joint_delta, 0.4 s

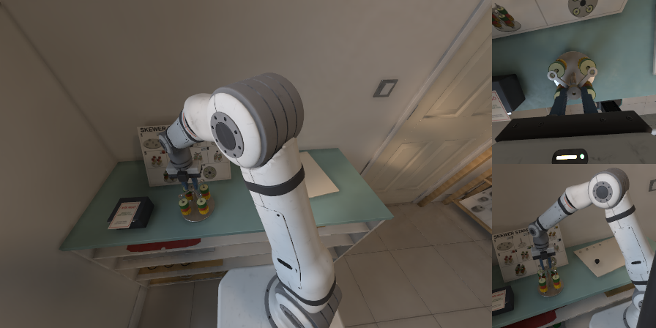R joints -41 21 105 0 54 43, 439 324 155, 0 0 -100, -5 -100 0, 27. Torso joints 455. Base. Camera 6 143 671, 72 -6 -69, -9 -100 0

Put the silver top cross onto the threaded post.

R499506506500488501473 B500500500
